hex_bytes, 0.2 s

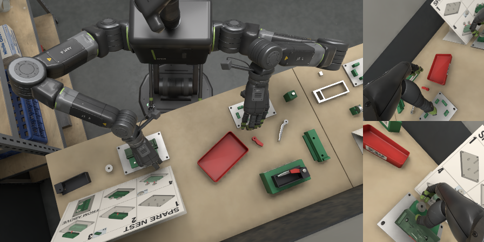R -110 952 93, 0 100 1, 54 1 -84, 42, tips 14 18 124, 24 76 126, 6 75 125, -10 40 66, -21 39 59. L 213 805 231, 0 100 0, 0 0 100, 96, tips 15 12 123, 21 -106 124, 4 -106 125, -13 -107 122, -28 -104 102. Base. Camera 1009, 0 97 23, 100 0 0

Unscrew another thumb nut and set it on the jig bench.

7FA8038067F2801C7590380080080080080080080080080080080080080080080080B8007FD800800800000800800800800800800800800800800800800800800800800800800
